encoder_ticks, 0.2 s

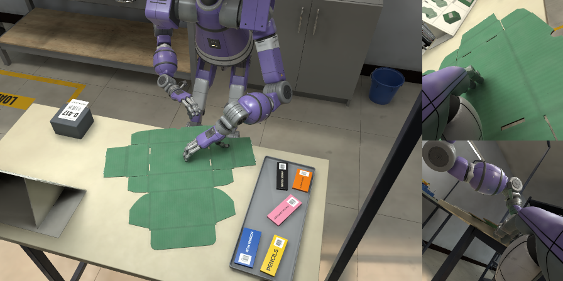R joints -14 22 -13 113 -50 34 50, 254 -35 731, 49 59 -64, 42 49 77, 96, tips 15 -12 123, 21 106 124, 4 106 125, -13 107 122. L joints 54 25 -23 102 52 -79 -28, 509 98 798, 2 -1 -100, -52 85 -2, 96, tips 16 37 106, 21 -129 107, 3 -131 108, -13 -131 105. Torso joints 390. Base. Camera 1414 398 1916, -64 -20 -74, -28 96 -2
1885,2293,1897,3337,1477,2437,2613,96,15,-12,123,21,106,124,4,106,125,-13,107,122,2659,2335,1781,3209,2645,1149,1730,96,16,37,106,21,-129,107,3,-131,108,-13,-131,105,390,0,0,2048

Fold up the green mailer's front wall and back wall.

1886,2293,1897,3337,1477,2436,2613,96,15,-12,123,21,106,124,4,106,125,-13,107,122,2638,2336,1793,3221,2654,1145,1712,96,17,35,108,21,-129,107,4,-130,110,-13,-130,104,390,0,0,2048
